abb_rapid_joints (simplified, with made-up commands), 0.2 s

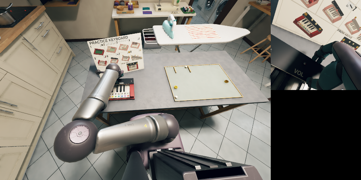R joints -97 59 -83 112 71 43 -11, 448 261 74, -10 3 -99, 99 -4 -10, 42, tips 15 18 124, 23 75 125, 6 76 125, -10 43 56, -22 42 51. Torso joints 577. Base. Head -4 60. Camera 7 151 665, 50 -4 -87, -8 -100 0
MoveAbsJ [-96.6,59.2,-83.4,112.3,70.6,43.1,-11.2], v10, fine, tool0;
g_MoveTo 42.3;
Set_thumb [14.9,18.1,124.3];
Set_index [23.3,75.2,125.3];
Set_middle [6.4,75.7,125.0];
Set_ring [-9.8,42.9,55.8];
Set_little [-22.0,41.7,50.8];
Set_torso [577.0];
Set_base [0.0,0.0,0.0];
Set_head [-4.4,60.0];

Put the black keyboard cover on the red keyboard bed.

MoveAbsJ [-96.6,59.3,-83.0,112.5,71.1,42.6,-11.5], v20, fine, tool0;
g_MoveTo 27.3;
Set_thumb [17.8,47.1,115.7];
Set_index [22.6,62.1,123.2];
Set_middle [6.2,63.5,121.7];
Set_ring [-9.9,43.1,55.6];
Set_little [-21.7,41.7,50.7];
